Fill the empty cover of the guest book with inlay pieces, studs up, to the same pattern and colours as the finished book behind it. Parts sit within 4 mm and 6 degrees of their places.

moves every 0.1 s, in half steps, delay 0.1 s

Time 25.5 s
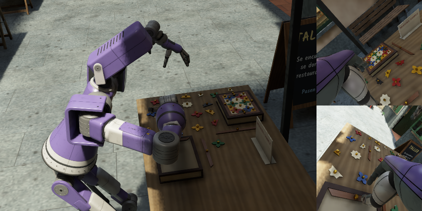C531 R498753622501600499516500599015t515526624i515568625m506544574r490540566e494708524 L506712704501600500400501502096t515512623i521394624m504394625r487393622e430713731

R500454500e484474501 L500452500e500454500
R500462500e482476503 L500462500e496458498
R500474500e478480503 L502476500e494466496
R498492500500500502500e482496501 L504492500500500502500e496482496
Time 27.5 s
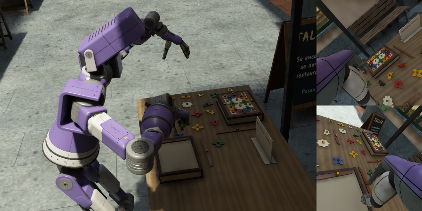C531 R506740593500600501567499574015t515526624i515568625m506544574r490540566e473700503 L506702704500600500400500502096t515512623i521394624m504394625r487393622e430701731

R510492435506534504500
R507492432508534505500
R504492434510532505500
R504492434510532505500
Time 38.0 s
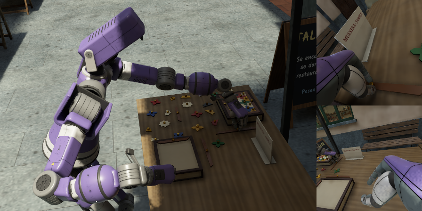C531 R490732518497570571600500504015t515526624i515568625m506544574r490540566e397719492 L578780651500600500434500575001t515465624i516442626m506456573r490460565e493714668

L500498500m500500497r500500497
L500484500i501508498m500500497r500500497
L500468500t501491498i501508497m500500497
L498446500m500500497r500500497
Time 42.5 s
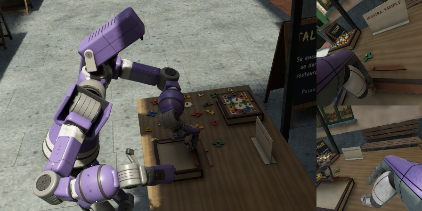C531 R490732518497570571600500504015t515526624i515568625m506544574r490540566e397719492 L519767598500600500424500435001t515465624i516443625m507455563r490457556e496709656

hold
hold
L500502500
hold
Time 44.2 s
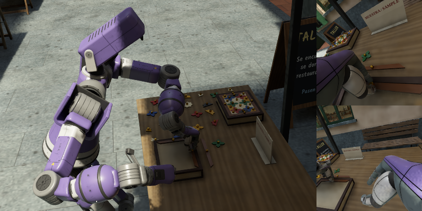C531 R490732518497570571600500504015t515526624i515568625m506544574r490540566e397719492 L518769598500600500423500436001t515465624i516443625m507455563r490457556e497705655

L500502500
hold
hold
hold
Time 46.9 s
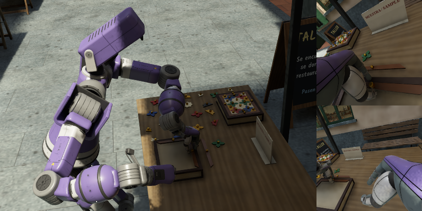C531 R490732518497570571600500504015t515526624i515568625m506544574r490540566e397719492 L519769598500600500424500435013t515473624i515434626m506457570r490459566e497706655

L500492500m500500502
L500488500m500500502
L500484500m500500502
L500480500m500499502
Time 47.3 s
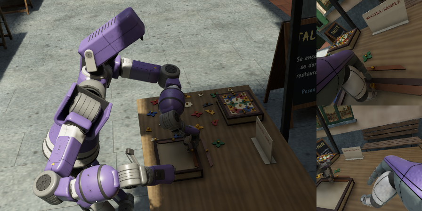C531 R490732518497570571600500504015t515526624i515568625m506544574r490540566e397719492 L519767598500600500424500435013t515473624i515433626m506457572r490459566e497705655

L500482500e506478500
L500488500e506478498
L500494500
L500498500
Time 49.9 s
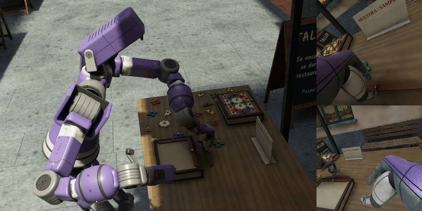C531 R490732518497570571600500504015t515526624i515568625m506544574r490540566e397719492 L536777611500600500416500446013t515473624i515433626m506457574r490459566e497703667

L502516500
L500512500
L500508500
L500502500
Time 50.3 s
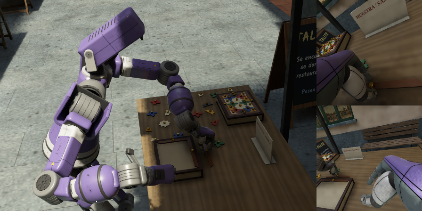C531 R490732518497571571600500504015t515526624i515568625m506544574r490540566e397719492 L536780611500600500416500446013t515473624i515433626m506457574r490459566e496706666

hold
hold
Lt500498500i500504500
Lt500495500i500506500
hold
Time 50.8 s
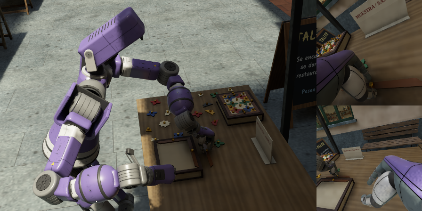C531 R490732518497570571600500504015t515526624i515568625m506544574r490540566e397719492 L536780611500600500416500446011t515472624i515435626m506457574r490459566e496706666

Lt500496500i501506500
Lt500496500i501506500
Lt500496500i501506500
Lt500496500i501507500
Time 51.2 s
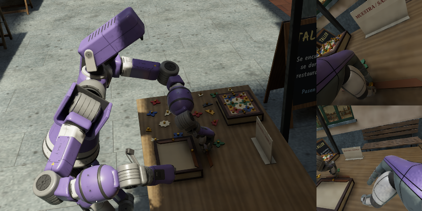C531 R490732518497570571600500504015t515526624i515568625m506544574r490540566e397719492 L536780611500600500416500446003t515467624i516442626m506456574r490459566e496706666

Lt500498499i500505498
Lt501493498i501508497m500500498r500500498
Lt501491497i501509496m500500497r500500497
Lt501489497i501509497m500500497
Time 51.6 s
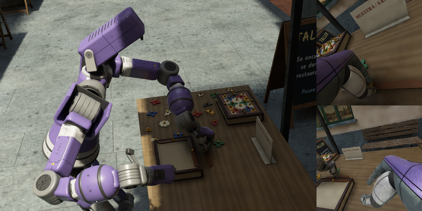C531 R490732518497570571600500504015t515526624i515568625m506544574r490540566e397719492 L536780611500600500416500446002t515467624i516444626m506456573r490459565e496706666

Lm500500497r500500497
Lm500500497r500500497
Lm500500497
Li502510497m500500497r500500497
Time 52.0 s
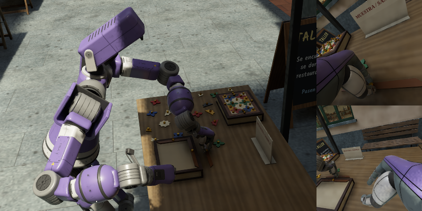C531 R490732518497570571600500504015t515526624i515568625m506544574r490540566e397719492 L536780611500600500416500446001t515466624i516444626m506456569r490459561e496706666

L500498500
L500484500m500500497r500499497e504486500
L498468500e506476504
L494450498t501491497m500500497r500499498
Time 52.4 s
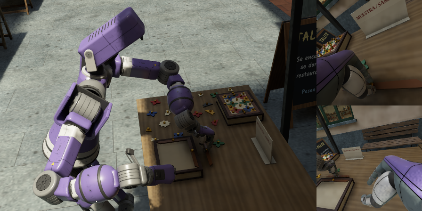C531 R490732518497570571600500504015t515526624i515568625m506544574r490540566e397719492 L536778611500600500416500446001t515466624i517444626m506456566r490459558e496705666

L486438495
L469440490
L451446485t502491498m500499498r500499499
L437458480e505482490
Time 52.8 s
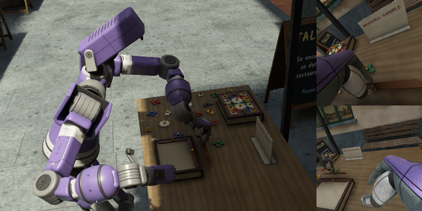C531 R490732518497570571600500504015t515526624i515568625m506544574r490540566e397718492 L531766609500600500416500446001t515466624i517444626m506456564r490458557e497699668

L433468476e507484482
L428480473e508480472
L425490475e506484466
L425494475502500500500e504496464
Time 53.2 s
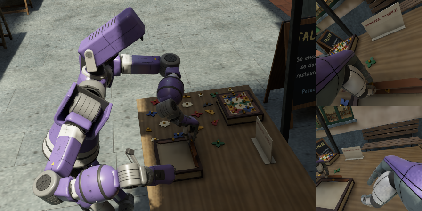C531 R490732518497570571600500504015t515526624i515568625m506544574r490540566e397719492 L517759604500600499416500446002t515466624i517444626m506455563r490457556e499696665

L423500475e503500458
L423502475e503492452
L425502475e504486446
L424506475e500490442
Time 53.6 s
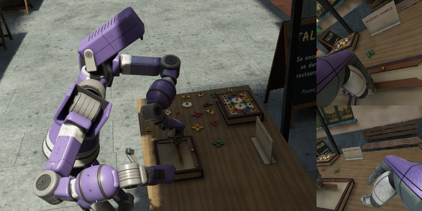C531 R490732518497571571600500504015t515526624i515568625m506544574r490540566e397718492 L501759599501600500416500446002t515466624i517444626m506455563r490457556e499694656

L425508475e495516448
L439518480e491536459
L453528487e490550473
L473526490e491538483
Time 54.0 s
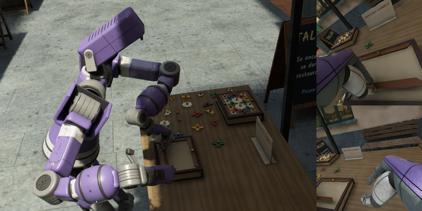C531 R490732518497570571600500504015t515526624i515568625m506544574r490540566e397718492 L486762595500600500416500446002t515466624i517444626m506455563r490457556e498697645

L484524495
L494514498
L498506500
hold
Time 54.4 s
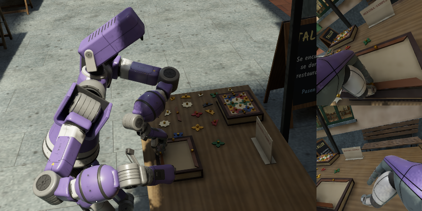C531 R490732518497570571600500504015t515526624i515568625m506544574r490540566e397719492 L483766594500600500416500446002t515466624i517444626m506455563r490457556e497703643

L500500500
hold
L500502498
L502504498500502500500
L500504500
L500504502
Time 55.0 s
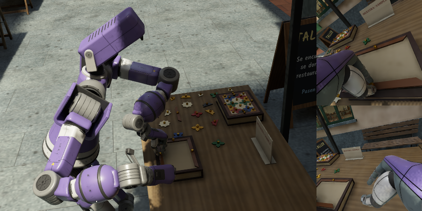C531 R490732518497570571600500504015t515526624i515568625m506544574r490540566e397719492 L483767593500600500415500447002t515466624i517444626m506455563r490457556e497703643

L500504502
L500504500
L500504500e498510504
L500504500e498512504
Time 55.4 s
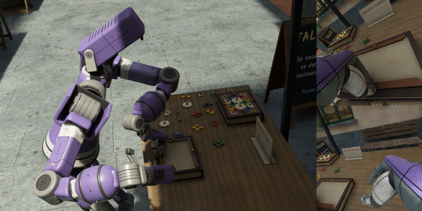C531 R490732518497570571600500504015t515526624i515568625m506544574r490540566e397719492 L483767594500600500415500447002t515466624i517444626m506455563r490457556e497703643

L500504500
hold
L500502498
L500504500
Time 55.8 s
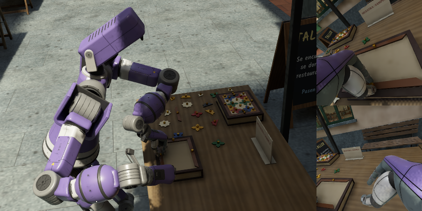C531 R490732518497570571600500504015t515526624i515568625m506544574r490540566e397719492 L483768594500600500415500447001t515466624i517444626m506455563r490457556e496705643

hold
L500502500
hold
hold
hold
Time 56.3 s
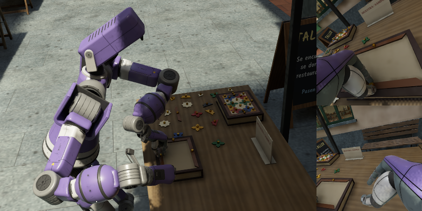C531 R490732518497570571600500504015t515526624i515568625m506544574r490540566e397719492 L483769594500600500415500447001t515466624i517444626m506455563r490457556e496705643

L498500500
hold
L498500500
hold
L498498500
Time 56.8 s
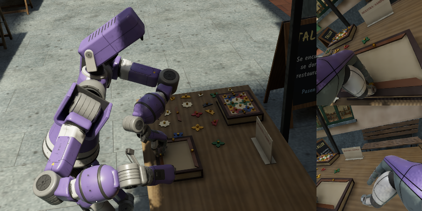C531 R490732518497570571600500504015t515526624i515568625m506544574r490540566e397719492 L483769594500600500415500447001t515466624i517444626m506455563r490457556e496705643

hold
hold
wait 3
Lt501495499i501505499
Lt500501500i500501500
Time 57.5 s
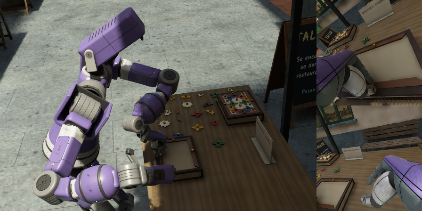C531 R490732518497570571600500504015t515526624i515568625m506544574r490540566e397719492 L483769594500600500415500447001t516466624i517444626m506455563r490457556e496705643

Li500499500
L500502500t500502500i500499499
Lt500502500i500498500
Lt500503500i499497500
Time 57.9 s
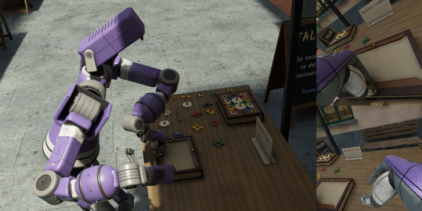C531 R490732518497570571600500504015t515526624i515568625m506544574r490540566e397719492 L483769594500600500415500447004t515467625i517442627m506455562r490457556e496705643

Lt500508500i499490499m500501504r500501504
Lt500505500i499492499r500502506
Lt500503500i499495499m500501508r500502508
Lt500499500m500500505
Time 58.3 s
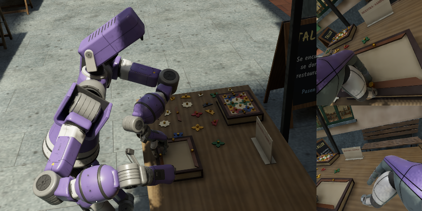C531 R490732518497570571600500504015t515526624i515568625m506544574r490540566e397719492 L483769594500600500415500447013t515473625i516435626m506456565r490458559e496706643

Lm500500503r500501504
L500498500m500500502r500500502
L500496500m500500502
L500492500r500500501
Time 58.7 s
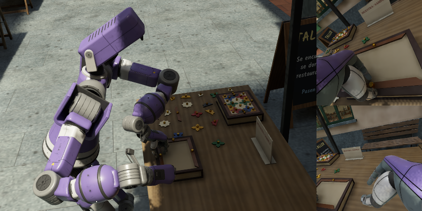C531 R490732518497570571600500504015t515526624i515568625m506544574r490540566e397719492 L483769594500600500415500447013t515473625i515433625m506456570r490460565e496706643

L500488500m500500502e502486498
L500482500m500500502e504478496
L500480500m500500502e504478496
L498482500e504482498
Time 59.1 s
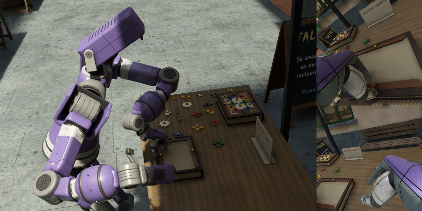C531 R490732518497570571600500504015t515526624i515568625m506544574r490540566e397718492 L483766594500600500415500447013t515473625i515433625m507457573r490460566e497703643

L500486500e504486498
hold
hold
hold
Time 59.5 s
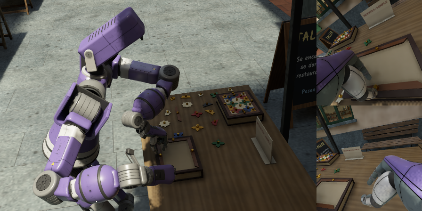C531 R490732518497570571600500504015t515526624i515568625m506544574r490540566e397719492 L483763594500600500415500447013t515473625i515433625m507457574r490460566e498700642

hold
L505494516e505478512
L512488535500498500500e510460527
L524486554e513458553
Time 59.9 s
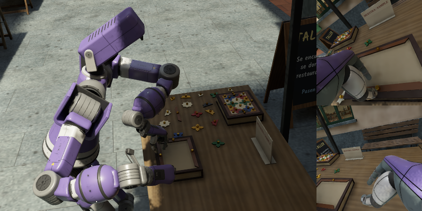C531 R490732518497570571600500504015t515526624i515568625m506544574r490540566e397719492 L484762596500600500415500447013t515473625i515433625m507457574r490460566e498699643

L532492566500498500500e509470575
L541492577500498500500e504470590
L545496579500498500500e498470596
L549498583500496500500e491470602
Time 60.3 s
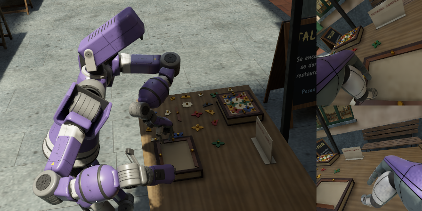C531 R490732518497570571600500504015t515526624i515568625m506544574r490540566e397718492 L491761610500600500416500446013t515473625i515433625m507457574r490460566e500691657

L544498585e483472599
L536498587e477474599
L528500588500498500500e467482598
L524500588e457492599
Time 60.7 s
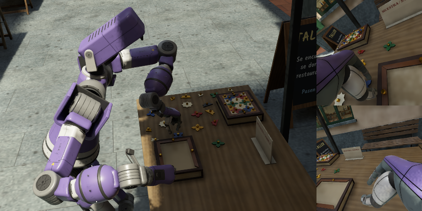C531 R490732518497570571600500504015t515526624i515568625m506544574r490540566e397719492 L499760628500600500417500445013t515473625i515433625m507457574r490460566e496685679

L526500590500498500500e449490599
L522502592e444486592
L518500593502498500500e436484588
L512498593500496500500
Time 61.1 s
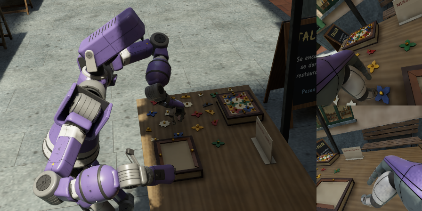C531 R490732518497570571600500504015t515526624i515568625m506544574r490540566e397719492 L504761648500600500417499444013t515473625i515433625m507457574r490460566e486682700

L508498593e414504584
L504500594500498500500e400520584
L502502594e395522573
L500506596500496498500e394520561
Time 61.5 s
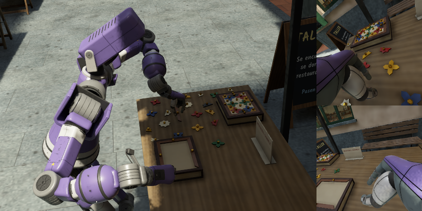C531 R490732518497570571600500504015t515526624i515568625m506544574r490540566e397719492 L506760667499600499419499442013t515473625i515433625m507457574r490460566e468683718

L496516592e401518548
L492522590
L490526586502498500500
L491534574
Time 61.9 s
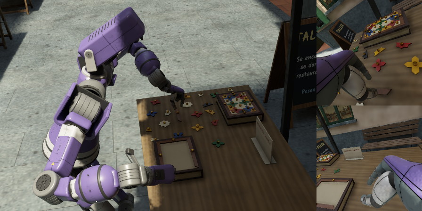C531 R490732518497570571600500504015t515526624i515568625m506544574r490540566e397719492 L505764687500600500420499441013t515473625i515433625m507457574r490460566e446686729

L494534554500498498500
L497530538
L500524524
L501514512
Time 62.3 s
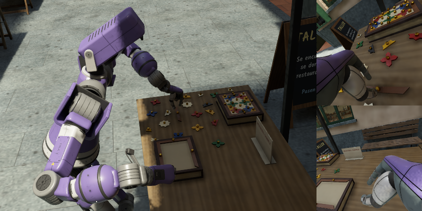C531 R490732518497570571600500504015t515526624i515568625m506544574r490540566e397719492 L504770698500600500420500440013t515473625i515433625m507457574r490460566e437688731

hold
hold
hold
L502506498
L502514496
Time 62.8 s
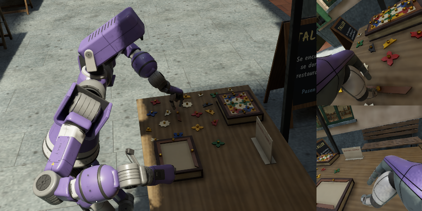C531 R490732518497570571600500504015t515526624i515568625m506544574r490540566e397719492 L504772699500600500420500440013t515473625i515433625m507457574r490460566e436688731

L502522496
L500526496
L500526498
L500522500
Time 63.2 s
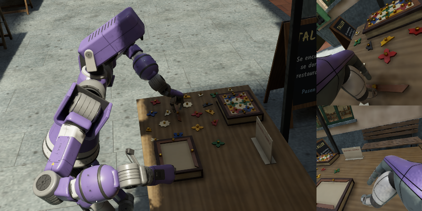C531 R490732518497571571600500504015t515526624i515568625m506544574r490540566e397719492 L504777698500600500420500440013t515473625i515433625m507457574r490460566e440689731

L500516500
L500512500
hold
hold
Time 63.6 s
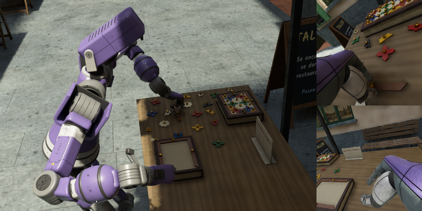C531 R490732518497571571600500504015t515526624i515568625m506544574r490540566e397719492 L504780698500600500420500440013t515473625i515433625m507457574r490460566e442690730

L500500500
hold
Lt500496500i500503500
Lt500494500i500505500
Li500505500
Lt499494500i500505500
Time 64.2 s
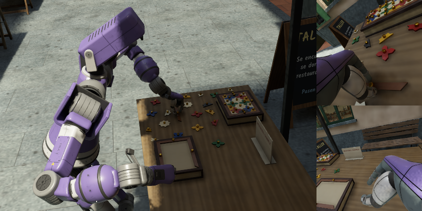C531 R490732518497570571600500504015t515526624i515568625m506544574r490540566e397719492 L504780698500600500420500440007t515469625i515436626m507457574r490460566e442690730

Lt500495500i501505500
Lt500495500i501505500
Lt500498500
Lt500495498i500505498r500500499
Lt501491497i501509497m500500497r500500497
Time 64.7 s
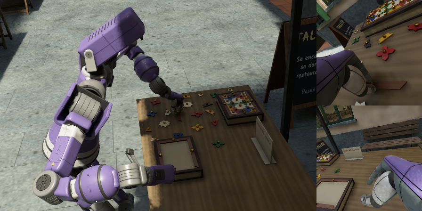C531 R490732518497570571600500504015t515526624i515568625m506544574r490540566e397719492 L504780698500600500420500440001t515465625i516441626m507457574r490460566e442690730

Lt501490497
Lt501490497m500500497r500500497
Lm500500497r500500497
Li502509497m500500497
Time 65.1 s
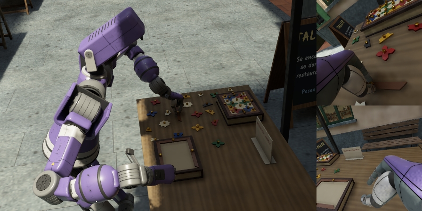C531 R490732518497570571600500504015t515526624i515568625m506544574r490540566e397719492 L504780698500600500420500440000t515464625i516441626m507456571r490460563e442690730

Lm500500497r500500497
hold
L500498500i501509497m500500497r500499497
L500484500
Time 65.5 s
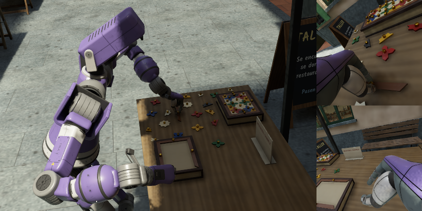C531 R490732518497570571600500504015t515526624i515568625m506544574r490540566e397719492 L504780698500600500420500440000t515463625i516441626m507456568r490460560e442690730

L500466498
L501446490500504502500m500500497r500499498
L501434480500508502500
L501432458500516500500
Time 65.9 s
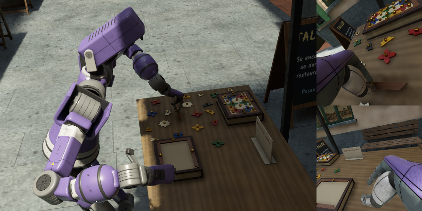C531 R490732518497570571600500504015t515526624i515568625m506544574r490540566e397719492 L504773697500600500420500440000t515463625i516441626m507456565r490459557e439689731

L500444440500522500500m500499499r500499499
L501464424500526500500
L500482412500528500500
L500492410500530500500
